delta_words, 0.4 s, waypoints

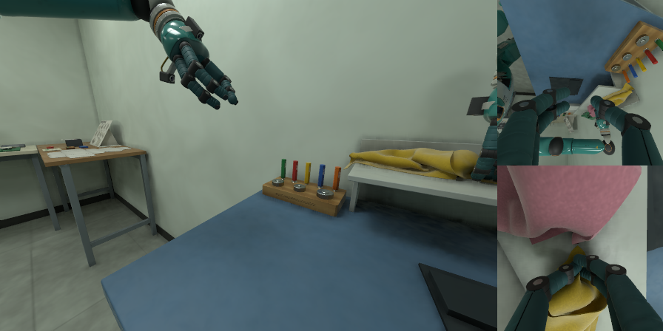R 437 86 289, -2 100 -1, -74 -2 -67, 0, tips 0 -6 145, 12 -1 145, -12 5 148. L -45 -48 324, 62 76 -20, 40 -9 91, 30, tips 0 24 145, 12 -23 146, -12 -23 147. Base. Head 24 14. Camera 1084, 0 25 97, 100 0 0

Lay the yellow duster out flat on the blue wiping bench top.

R left 1 up 7 near 1 tipaway 0t500520488i500488493m500480490 L right 0 tipaway 0t500499500i500499500m500500500 B500500500 E499500
